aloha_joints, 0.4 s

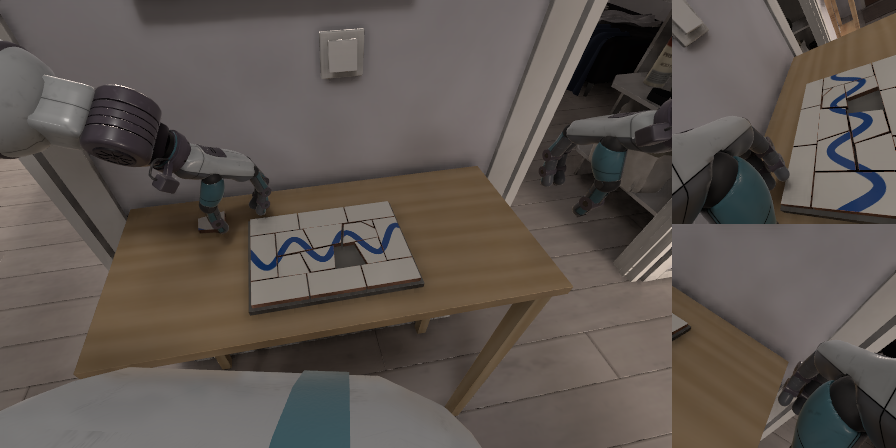R joints 34 114 -25 110 110 -25 -5, 613 -575 147, 1 0 -100, 98 21 1, 56, tips 21 20 153, 30 96 155, 6 96 155. L joints 133 41 -116 125 55 -45 56, 619 -1 70, 0 1 -100, -71 70 1, 58, tips 21 -19 153, 30 -97 155, 6 -97 154. Torso joints 380. Camera 153 -208 525, 70 4 -71, 4 -100 -1
[2.324, 0.707, -2.025, 2.175, 0.963, -0.778, 0.973, 0.49, 0.021, -0.019, 0.153, 0.030, -0.097, 0.155, 0.006, -0.097, 0.154, 0.590, 1.987, -0.436, 1.921, 1.922, -0.437, -0.081, 0.47, 0.021, 0.020, 0.153, 0.030, 0.096, 0.155, 0.006, 0.096, 0.155, 0.380]

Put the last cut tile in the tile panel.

[2.450, 0.768, -2.188, 2.060, 1.500, -0.487, 0.173, 0.49, 0.021, -0.019, 0.153, 0.030, -0.097, 0.155, 0.006, -0.097, 0.154, 0.588, 1.992, -0.433, 1.923, 1.922, -0.438, -0.078, 0.47, 0.021, 0.019, 0.153, 0.030, 0.096, 0.155, 0.006, 0.096, 0.155, 0.380]
